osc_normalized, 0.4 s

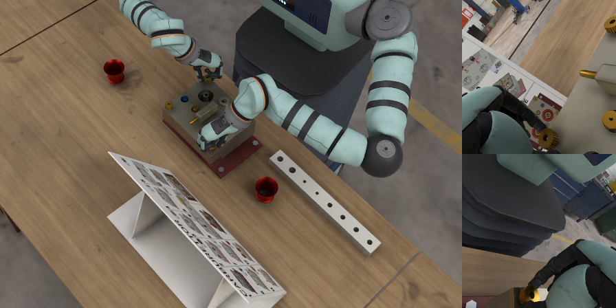R 333 -83 923, 0 0 -100, -68 73 0, 7, tips 10 24 105, 15 51 105, 6 37 63. L 478 58 921, 0 0 -100, -91 42 0, 13, tips 12 -21 104, 13 -58 105, 5 -36 62. Base. Camera 1057 512 2143, -42 -29 -86, -65 76 6

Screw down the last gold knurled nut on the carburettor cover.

[0.000, 0.000, 0.000, 0.000, 0.000, 0.000, 0.63, -0.023, -0.105, 0.020, -0.006, 0.103, 0.020, 0.000, 0.000, 0.000, 0.000, 0.000, 0.000, 0.000, 0.000, 0.000, 0.68, 0.000, 0.000, 0.000, 0.000, 0.000, 0.000, 0.000, 0.000, 0.000, 0.000, 0.000, 0.000]
